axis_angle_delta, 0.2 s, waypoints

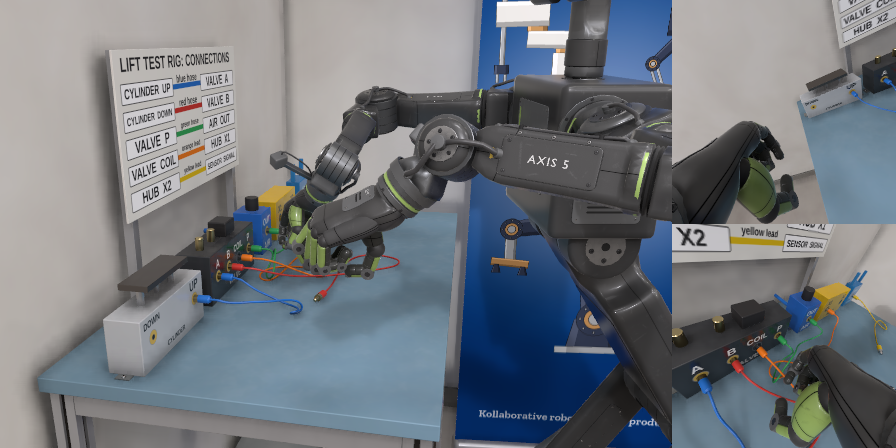R 541 -95 88, 33 16 -93, 29 -96 -7, 10, tips 17 29 107, 18 64 108, 6 44 74, -10 41 66, -21 39 60. L 436 345 201, 13 -21 -97, -99 0 -14, 12, tips 17 -28 106, 17 -66 108, 7 -44 74, -10 -40 66, -21 -39 60. Base. Camera 427 1065 487, 1 -96 -29, -100 -1 0

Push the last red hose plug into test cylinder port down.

right position: -2.1 0.0 -0.4; rotation: -0.06 -0.10 0.99 9.1; gripper: 1.0; thumb: 0.0 0.0 0.0; index: 0.0 0.0 0.0; middle: -0.1 0.0 0.0; ring: 0.0 0.0 0.0; little: 0.0 0.0 0.0
left position: 0.0 0.0 0.0; gripper: 1.2; thumb: 0.0 0.1 0.0; index: 0.0 0.0 0.0; middle: 0.0 0.0 -0.1; ring: 0.0 0.0 0.0; little: 0.1 0.0 0.0
base: 0.0 0.0 0.0
